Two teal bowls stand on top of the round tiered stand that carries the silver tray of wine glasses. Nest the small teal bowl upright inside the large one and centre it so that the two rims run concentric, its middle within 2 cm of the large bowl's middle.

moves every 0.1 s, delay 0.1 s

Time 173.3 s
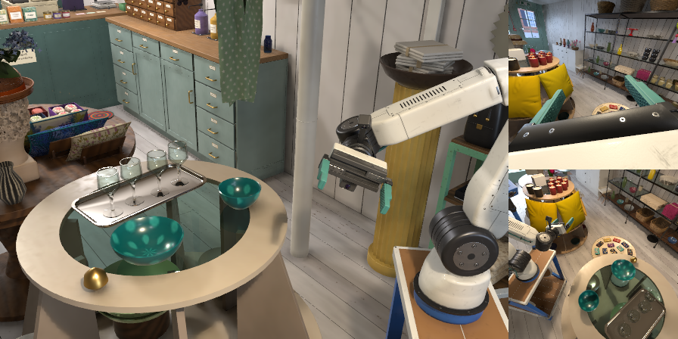C527 R544613437479507403407468518110

hold
R497502508501502499500
R492505520501505498492
R486508532502508497500
R482512540503512496489
R480513544504514495500
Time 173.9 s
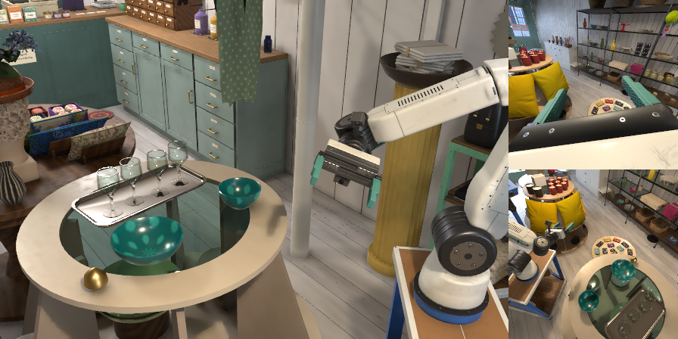C527 R540615448470510405408471526091

R480513544505515494490
R480513543505516494500
R481513541504516494491
R481513540504516494500
R482513539505516494491
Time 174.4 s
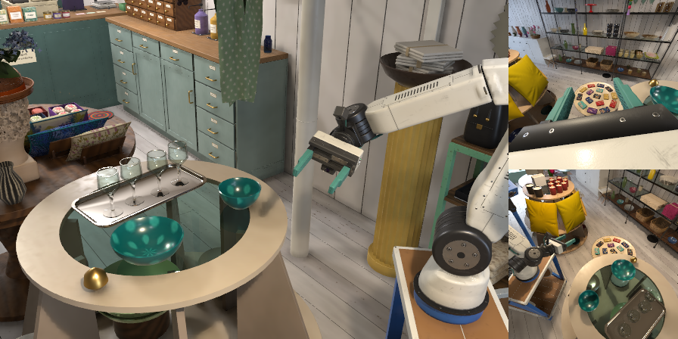C527 R529623471446522419416478550072

R483513537505516494500
R482514537505516494490
R482514537505517494500
R483514537505517494491
R483515537505516494500
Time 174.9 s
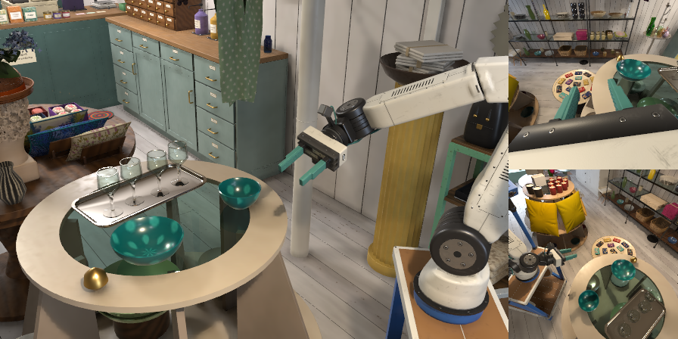C527 R520629490429534438430481569053

R482516538504516494496
R482517538504516494500
R482519538505517494500
R480521539505517494500
R479523539505516494500
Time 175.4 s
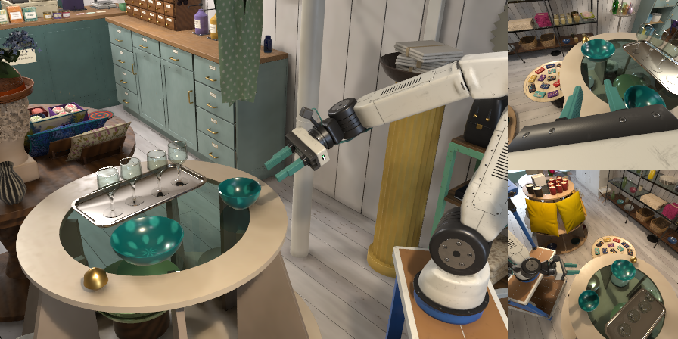C527 R509640513418548467454481587040

R478527537505515494500
R477530533504515494500
R480529524503512495500
R484525513503509497500
R490517506502505498500
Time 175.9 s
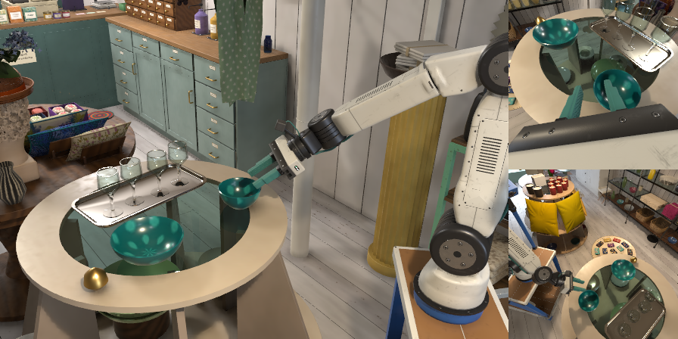C527 R498655530419557491475479594040

R496508502501502499500
hold
hold
R499501499
R494509498
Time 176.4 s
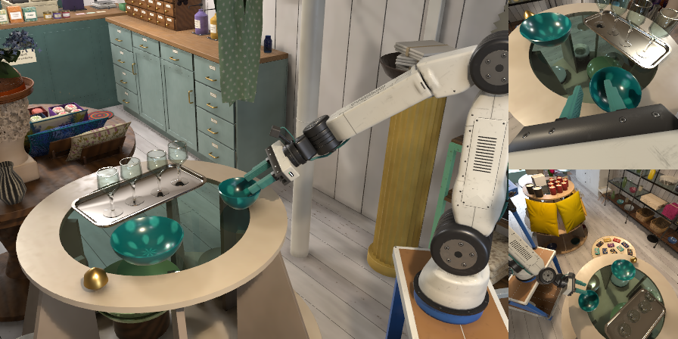C527 R496658531419558495477477595040

R489518498500500500494
R487523498
R488523499500500500490
R491520501
R494515501
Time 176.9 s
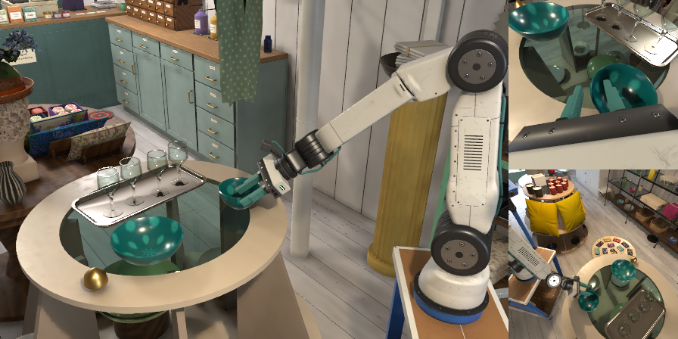C527 R490668530419559495477477595030

R497508501
hold
hold
R500499500500500500470
hold
hold
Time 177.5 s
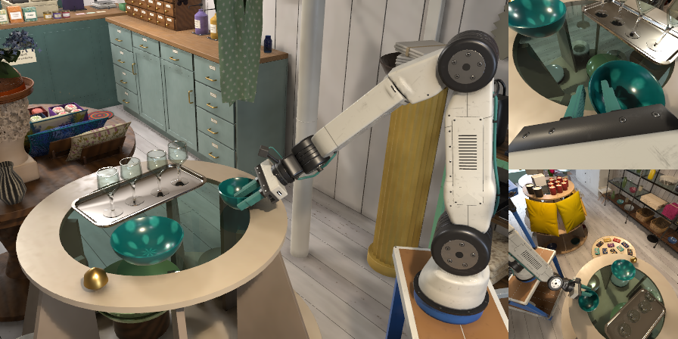C527 R489671530419559495477477595030

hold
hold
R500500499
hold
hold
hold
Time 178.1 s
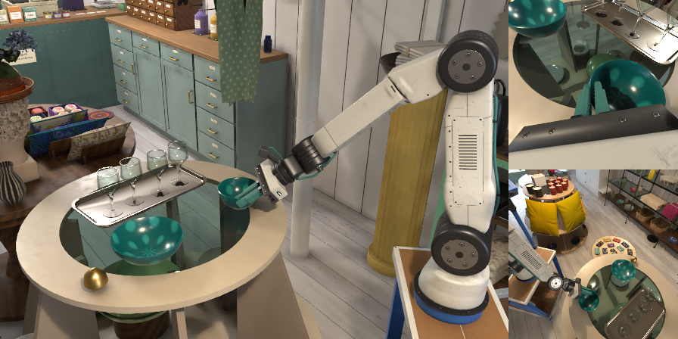C527 R489671530419559495477477595008

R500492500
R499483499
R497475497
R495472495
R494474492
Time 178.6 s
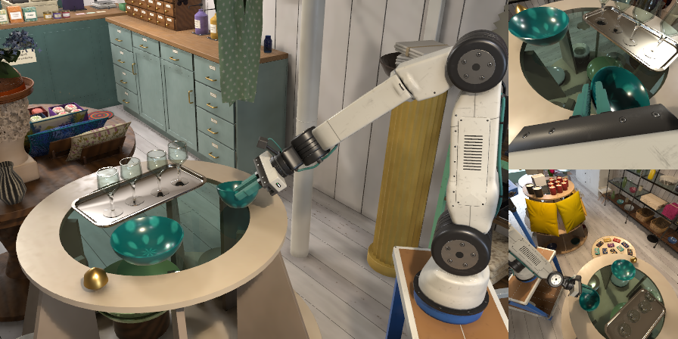C527 R488665530419559495477477595011

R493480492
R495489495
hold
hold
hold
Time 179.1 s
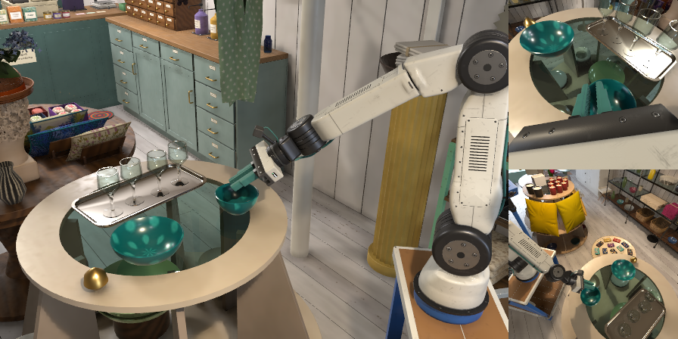C527 R486656527419559495477477595013

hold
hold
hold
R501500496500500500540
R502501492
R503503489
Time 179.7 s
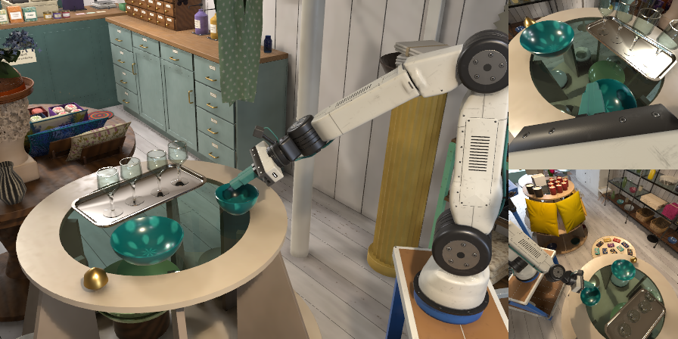C527 R486656526419559495477477595000

R504507488500500500529
R503515492
R502522497500500500493
R501524501
R501522503
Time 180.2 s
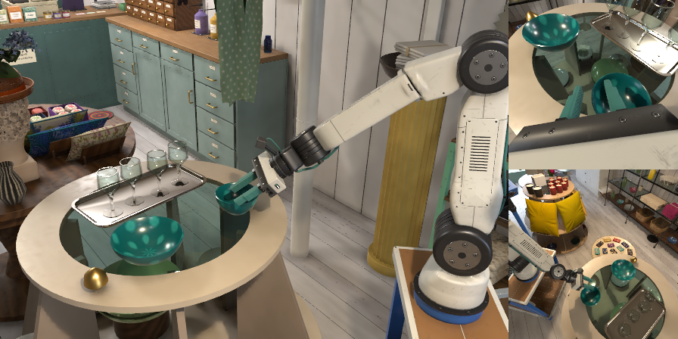C527 R487663522419559495477477595033

R500517504500500500497
R500513503
R501507502
hold
R500500500
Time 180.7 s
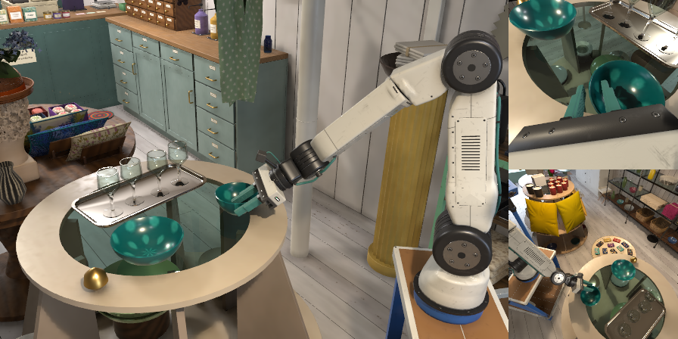C527 R488671523419559495477477595030

R499500500500500500470
R500500500
hold
hold
hold
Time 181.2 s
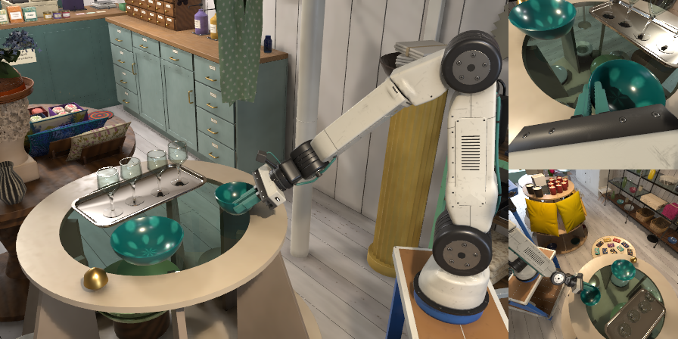C527 R488671523419559495477478595008

hold
R500492499
R499483499
R497475497
R495471495
R493473493
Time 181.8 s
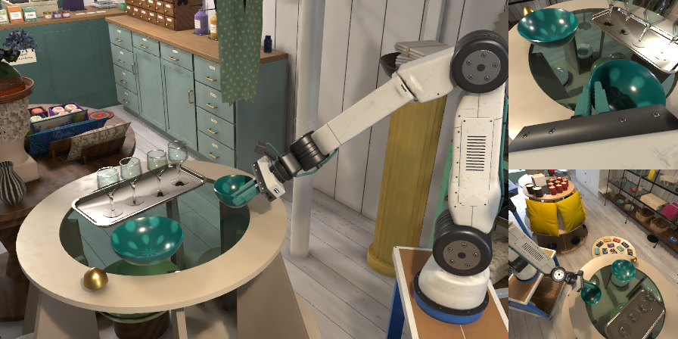C527 R487664522419559494477478595008

R492479492
R494488495
hold
R500499500500500501500
hold
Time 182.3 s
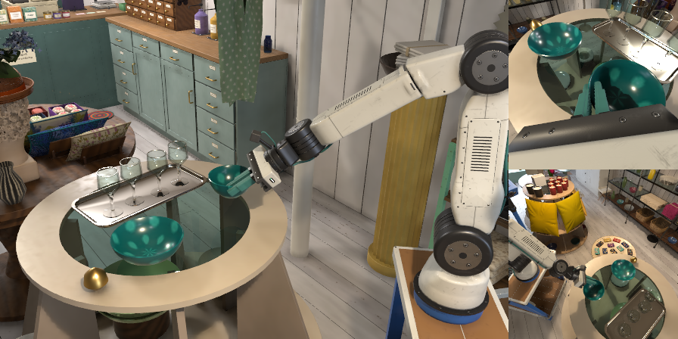C527 R484656520419559494477478595008

hold
R493493492501498500500
R484487483501496500500
R476487474500495500500
R471489469500493500500
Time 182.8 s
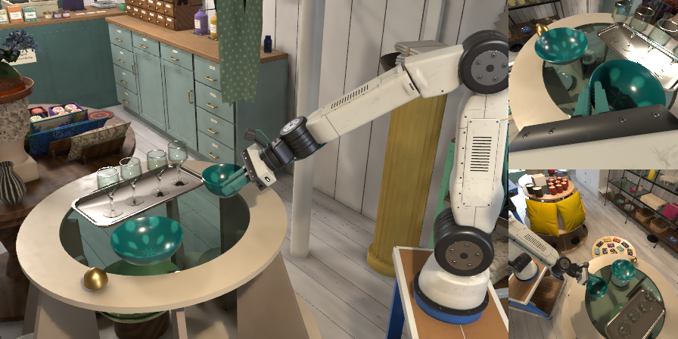C527 R480654516419558492475477594008

R468493466500491500500
R468495465500490501500
R468498465500490501500
R468499464500490501500
R467502464500490500500
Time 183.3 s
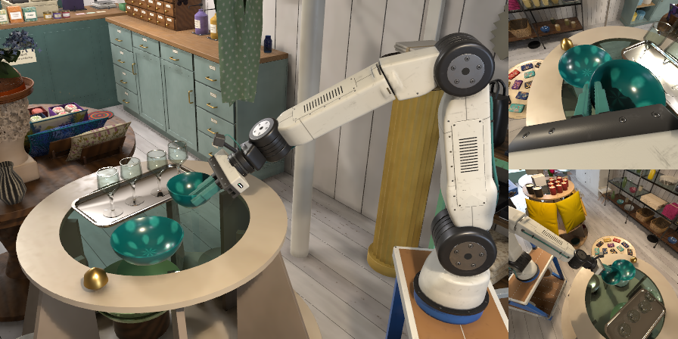C527 R462651495422558478458478588008

R467503465500490500500
R469505467500491501500
R472506470500493501500
R477507475500495501500
R484507482500496500500
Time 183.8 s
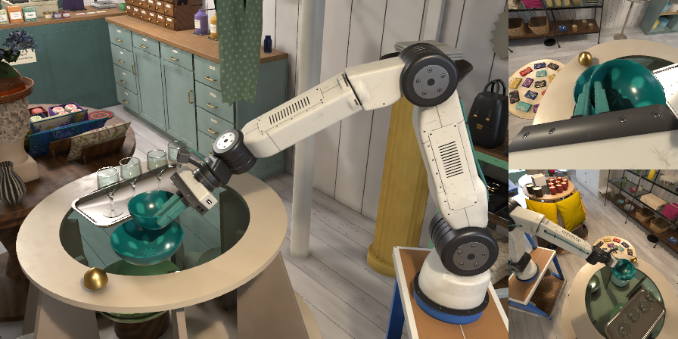C527 R445654477427559466445478580008

R492504491
hold
hold
hold
R500508501
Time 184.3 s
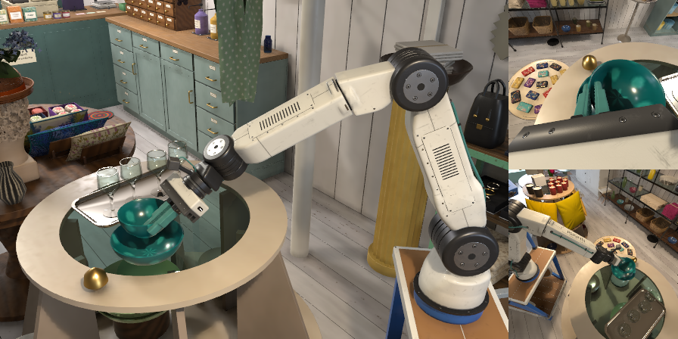C527 R442655473428559464443478579008

R500518501
R500523500
R500521500
R500518500
R501515500
